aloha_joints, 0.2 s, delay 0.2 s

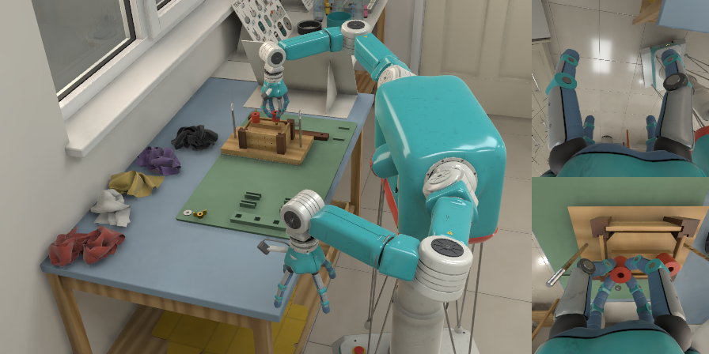R joints 40 93 -35 103 96 -89 90, 399 -502 159, 0 0 -100, 38 -93 0, 21, tips 0 -17 123, 18 0 123, 0 17 123, -17 0 123. L joints 66 92 -52 117 -77 93 -18, 384 397 217, 0 0 -100, 51 -86 0, 126, tips 0 73 123, 73 0 123, 0 -73 123, -73 0 123. Torso joints 403. Base. Camera 460 1419 1224, -1 -82 -57, -100 5 -6
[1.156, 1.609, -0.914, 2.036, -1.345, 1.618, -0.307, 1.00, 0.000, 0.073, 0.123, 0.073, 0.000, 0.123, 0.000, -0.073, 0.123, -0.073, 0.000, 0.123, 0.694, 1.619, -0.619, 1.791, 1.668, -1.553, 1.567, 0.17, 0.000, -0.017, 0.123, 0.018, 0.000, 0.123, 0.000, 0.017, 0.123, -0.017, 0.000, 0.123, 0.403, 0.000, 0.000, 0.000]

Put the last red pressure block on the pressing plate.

[1.156, 1.609, -0.914, 2.036, -1.345, 1.618, -0.307, 1.00, 0.000, 0.073, 0.123, 0.073, 0.000, 0.123, 0.000, -0.073, 0.123, -0.073, 0.000, 0.123, 0.685, 1.621, -0.620, 1.791, 1.666, -1.543, 1.563, 0.05, 0.000, -0.002, 0.115, -0.001, 0.000, 0.112, 0.000, -0.004, 0.112, 0.001, 0.000, 0.113, 0.403, 0.000, 0.000, -0.001]
